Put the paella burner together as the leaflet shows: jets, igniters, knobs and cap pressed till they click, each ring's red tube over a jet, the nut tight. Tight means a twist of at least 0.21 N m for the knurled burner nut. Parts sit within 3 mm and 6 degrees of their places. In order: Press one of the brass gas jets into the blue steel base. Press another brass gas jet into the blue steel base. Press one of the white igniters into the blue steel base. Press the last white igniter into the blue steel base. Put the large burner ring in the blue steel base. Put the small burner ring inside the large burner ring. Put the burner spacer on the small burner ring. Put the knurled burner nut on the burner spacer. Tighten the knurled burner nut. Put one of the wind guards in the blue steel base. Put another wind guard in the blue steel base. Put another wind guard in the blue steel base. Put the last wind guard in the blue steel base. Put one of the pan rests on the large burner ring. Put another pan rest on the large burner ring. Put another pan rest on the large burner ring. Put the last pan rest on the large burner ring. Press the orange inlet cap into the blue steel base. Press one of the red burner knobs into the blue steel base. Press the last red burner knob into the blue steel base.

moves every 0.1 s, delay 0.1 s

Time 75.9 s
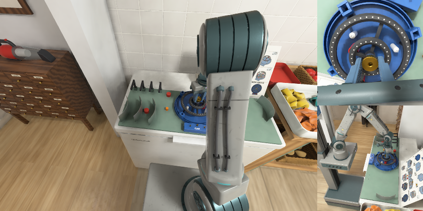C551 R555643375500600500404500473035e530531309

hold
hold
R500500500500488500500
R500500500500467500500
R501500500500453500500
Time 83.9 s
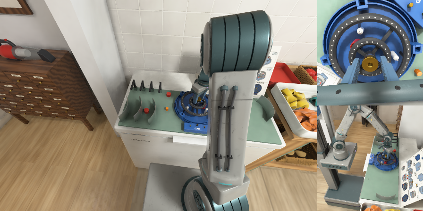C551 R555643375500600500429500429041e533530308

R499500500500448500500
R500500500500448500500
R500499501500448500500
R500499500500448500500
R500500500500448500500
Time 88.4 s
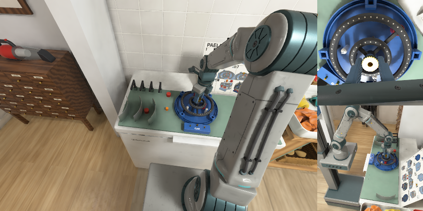C551 R555643375500600501580500560031e553529306

R500501499500552500500
R500501499500552500500
R500501499500552500500
R500501499499552500500
R500501499499552501500
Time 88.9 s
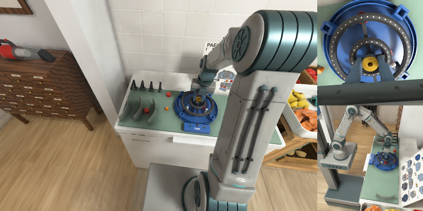C551 R555643375500600501594500467031e547529306

R500501499500552501500
R500501499500552500500
R500501499500552500500
R500501499500552500500
R500501499500552500500
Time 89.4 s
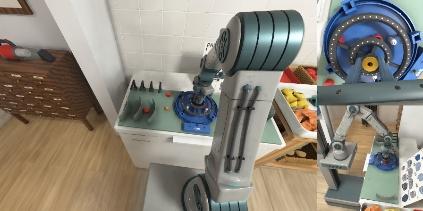C551 R555643375500600500515500401031e540530307

R500501499500553500500
R500501500500553500500
R500501500500552500500
R500501500500552500500
R500501500500552500500
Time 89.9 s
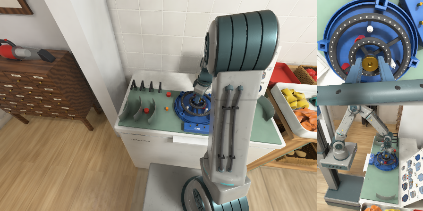C551 R555643375500600500426500433031e533531309

R500501500500548500500
R500500500500530500500
R500500500500511500500
hold
hold
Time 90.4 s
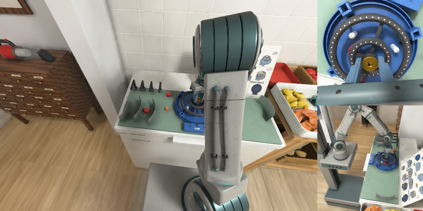C551 R555643375500600500404500473031e529531309

R500500500500500500514
R500500500500500500510
hold
hold
R501500500500496500500
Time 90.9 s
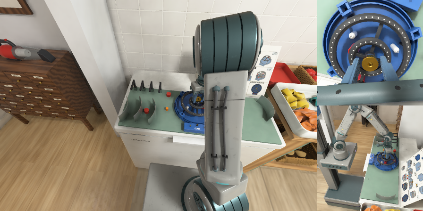C551 R555643375500600500404500473041e529532309

R500500500500477500500
R500500500500457500500
R500500500500448500500
R500500500500446500500
R500500500500445500500
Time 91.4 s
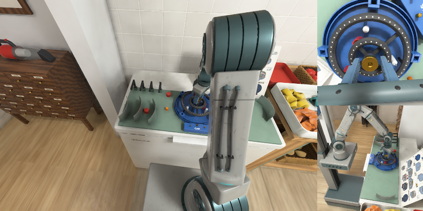C551 R555643375500600500438500421041e533531308

R501500500500446500500
R500500500500446500500
R500499500500446500500
R500499500500446500500
R500500500500446500500
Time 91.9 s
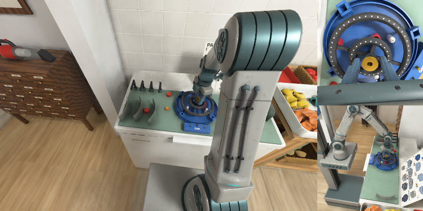C551 R555643375500600501544501410041e541529307

R500500500500446500500
R500500500500446500500
R500500500500446500500
R500500500500446500500
R500500500500445500500
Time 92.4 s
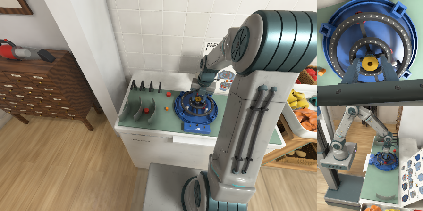C551 R555643375500600501598500481041e547529306

R500500500500445500500
R500500500500446499500
R500500500500446499500
R500500500500446500500
R500500500500446500500
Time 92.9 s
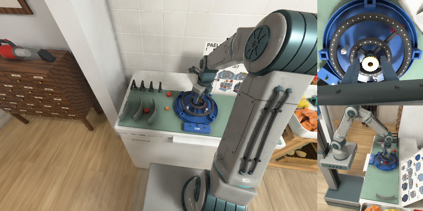C551 R555643375500600501567500574041e553529306

R500500500500446500500
R499500499500446500500
R500499500500446500500
R500500500500449500500
R500500500500468500500
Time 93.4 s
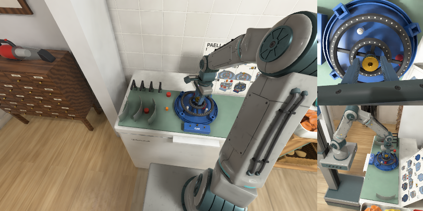C551 R555643375500600500473500596041e560530305

hold
hold
hold
R500500500500500500460
hold
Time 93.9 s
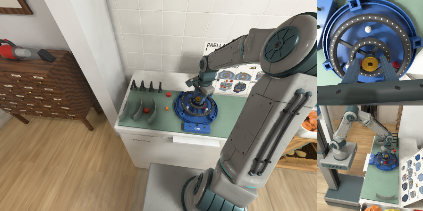C551 R555643375500600500456500590041e562531305

hold
hold
R500500500500504500500
R500500500500523500500
R500501500500544500500
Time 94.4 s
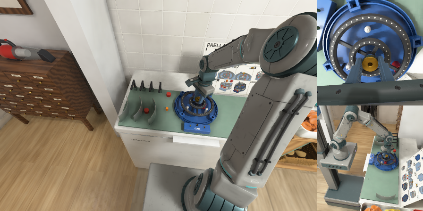C551 R555643375500600500461500592031e562531305

R501501500500554500500
R501501500500555500500
R501501500500555500500
R501501499500555500500
R501501499500555500500
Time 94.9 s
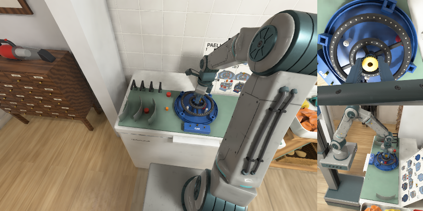C551 R555643375499600501557500582031e555530306

R500501499500555500500
R500501499499555500500
R500501499499555500500
R500501499500555500500
R500501499500556500500
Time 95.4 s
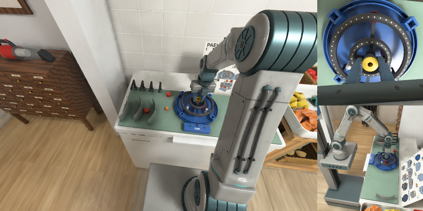C551 R555643375500600501599500483031e547529306

R500501499500556501500
R500501499500555501500
R500501499500555501500
R500501499500555500500
R500501499500555500500
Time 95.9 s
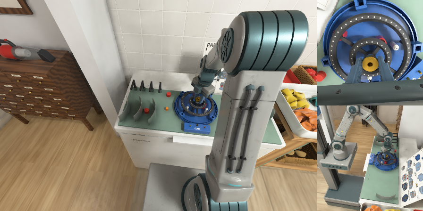C551 R555643375500600501545501411030e542529307

R500501499500553501500
R499501499500544501500
R499501500500533500500
R500501500499525500500
R500501500500521500500
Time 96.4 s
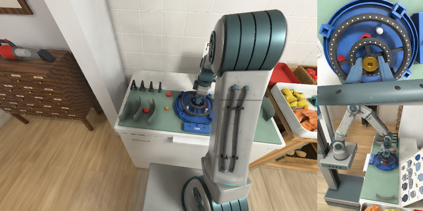C551 R555643375500600500462501407030e536530308

R500501500500519500500e499500501
R500501500500518500500
R500501500500513500500
R500500500500494500500
hold
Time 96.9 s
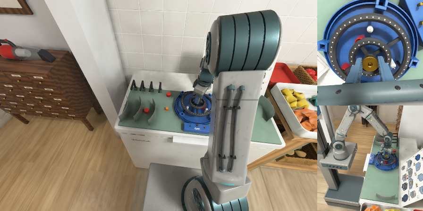C551 R555644375500600500445500417031e535530308

hold
hold
hold
R500500500500512500500
R500500500500523500500
R500500500500518500500
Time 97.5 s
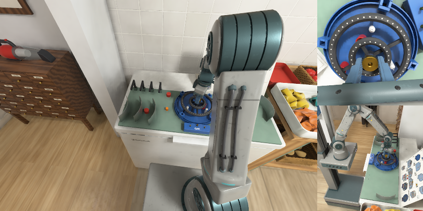C551 R555644375500600500438500421030e534530308

hold
hold
R500500500500501500515
R500500500500501500512
hold
